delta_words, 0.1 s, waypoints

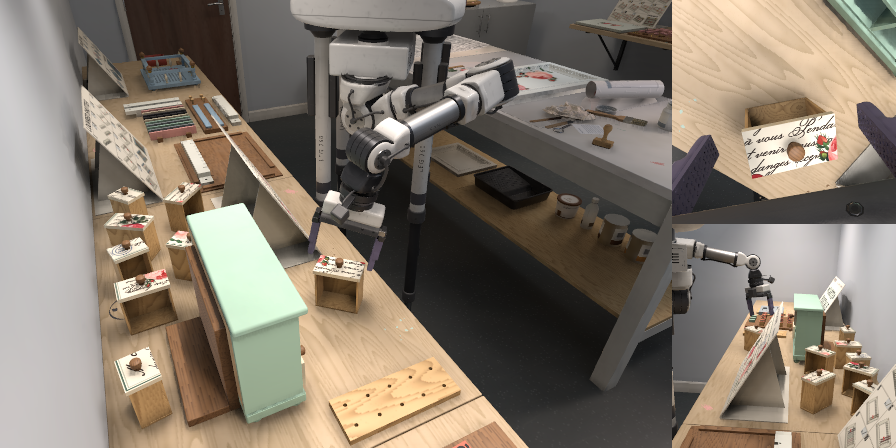R 10 549 720, -21 98 -5, -96 -20 19, 110. Base. Camera 718, 0 55 83, 100 0 0

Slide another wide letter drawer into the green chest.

R left 3 down 19 away 36 tipaway 1 cw 4 tipright 10 close 1 B500500500
